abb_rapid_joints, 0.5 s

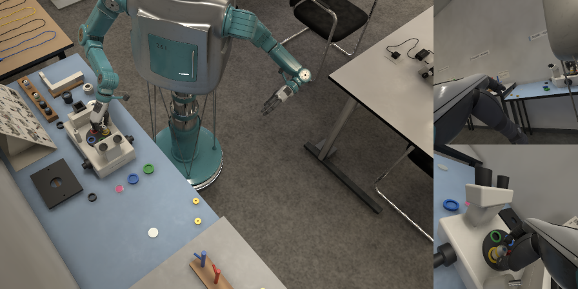R joints -4 37 -30 125 -4 -77 62, 353 -245 123, 0 2 -100, 95 -30 -1, 9, tips 10 30 125, 19 61 126, 7 45 70. L joints -46 4 59 82 124 -94 -88, 45 399 150, 46 -58 -67, -83 -1 -55, 96, tips 15 12 123, 21 -106 124, 4 -106 125. Torso joints 422. Base. Camera 1150 403 1471, -54 -10 -84, -27 96 6
T_ROB_R: MoveAbsJ [-3.9,37.3,-30.1,124.6,-4.0,-77.4,62.2], vmax, fine, tool0;
T_ROB_R: g_MoveTo 8.6;
T_ROB_R: Set_thumb [10.4,29.5,124.6];
T_ROB_R: Set_index [19.3,61.4,125.7];
T_ROB_R: Set_middle [6.6,44.8,69.9];
T_ROB_L: MoveAbsJ [-46.4,4.0,59.0,82.0,123.5,-93.8,-87.7], vmax, fine, tool0;
T_ROB_L: g_MoveTo 96.0;
T_ROB_L: Set_thumb [15.2,12.0,123.1];
T_ROB_L: Set_index [21.2,-105.7,124.2];
T_ROB_L: Set_middle [4.1,-106.2,125.3];
Set_torso [421.6];
Set_base [0.0,0.0,0.0];

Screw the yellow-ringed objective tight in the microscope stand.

T_ROB_R: MoveAbsJ [-3.9,37.2,-30.2,124.7,-3.9,-77.5,62.2], vmax, fine, tool0;
T_ROB_R: g_MoveTo 15.3;
T_ROB_R: Set_thumb [15.6,24.3,124.8];
T_ROB_R: Set_index [14.9,65.8,125.8];
T_ROB_R: Set_middle [6.6,44.7,69.5];
Set_base [-0.2,0.0,0.0];
